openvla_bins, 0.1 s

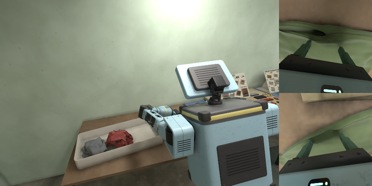R 534 327 1300, -2 93 35, 35 34 -87, 90. L 361 366 1246, 21 88 43, -36 -34 87, 90. Base. Camera 906, -9 -91 -40

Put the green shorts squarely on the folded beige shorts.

129 134 130 128 128 128 209 129 133 130 128 128 128 209 128 128 128
